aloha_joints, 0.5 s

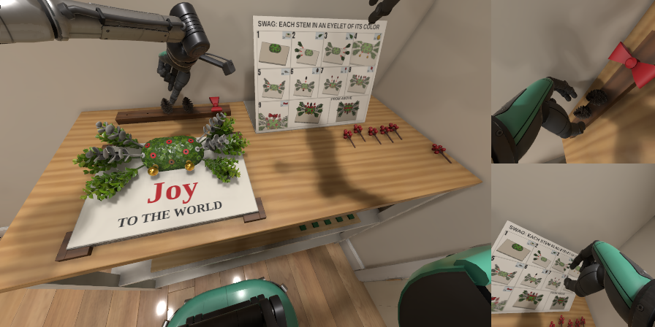R joints 149 80 -94 128 59 -87 63, 520 -327 1122, 47 -16 -87, 81 -31 50, 10, tips 15 29 124, 15 65 125, 6 44 74, -10 40 66, -21 39 59. L joints 125 3 -118 60 73 -75 49, 709 63 884, 1 49 -87, -100 2 0, 52, tips 15 -14 124, 24 -80 125, 6 -82 125, -10 -40 65, -21 -39 59. Torso joints 132. Base. Head -14 36. Camera 204 -22 1158, 59 -20 -78, -23 -97 7
[2.183, 0.051, -2.062, 1.045, 1.280, -1.311, 0.860, 0.55, 0.015, -0.014, 0.124, 0.024, -0.080, 0.125, 0.006, -0.082, 0.125, -0.010, -0.040, 0.065, -0.021, -0.039, 0.059, 2.608, 1.388, -1.642, 2.234, 1.027, -1.518, 1.097, 0.11, 0.015, 0.029, 0.124, 0.015, 0.065, 0.125, 0.006, 0.044, 0.074, -0.010, 0.040, 0.066, -0.021, 0.039, 0.059, 0.132, 0.000, 0.000, 0.000, -0.246, 0.629]

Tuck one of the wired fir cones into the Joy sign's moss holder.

[2.160, 0.076, -2.028, 1.065, 1.231, -1.320, 0.867, 0.54, 0.015, -0.014, 0.124, 0.024, -0.080, 0.125, 0.006, -0.081, 0.125, -0.011, -0.040, 0.066, -0.021, -0.039, 0.059, 2.610, 1.387, -1.640, 2.232, 1.029, -1.520, 1.096, 0.11, 0.015, 0.029, 0.124, 0.015, 0.065, 0.125, 0.007, 0.043, 0.074, -0.010, 0.040, 0.065, -0.021, 0.039, 0.059, 0.131, 0.000, 0.000, 0.000, -0.247, 0.629]
